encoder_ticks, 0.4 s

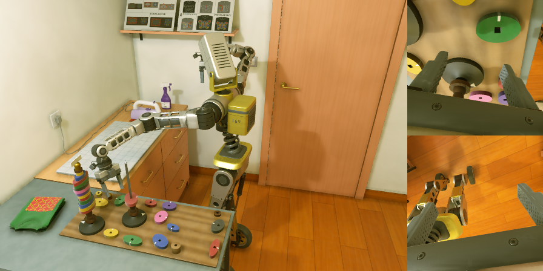R joints 1 118 36 120 -46 103 -136, 273 -297 1256, 0 0 -100, 0 -100 0, 110. L joints 82 8 98 64 76 82 -84, 375 569 946, -30 8 -95, -23 -97 -1, 73. Torso joints 481. Base. Camera -535 1504 1894, 37 -80 -47, -91 -41 -2
2058,3388,2460,3410,1519,3225,504,110,2983,2143,3161,2782,2912,2976,1089,73,481,0,0,2048

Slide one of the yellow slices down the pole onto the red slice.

2058,3388,2460,3410,1519,3225,504,110,2972,2300,3220,2482,3020,2943,1433,73,481,0,0,2048
